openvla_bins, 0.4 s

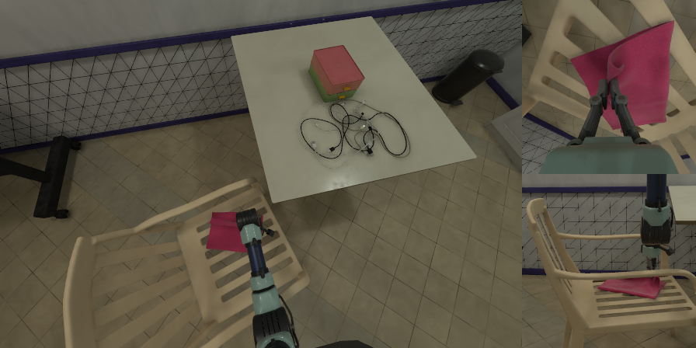R -46 245 819, 0 36 93, -36 87 -34, 4. Base. Camera 1345, 0 -36 -93

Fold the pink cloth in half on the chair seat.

138 124 151 128 122 109 11 128 128 128
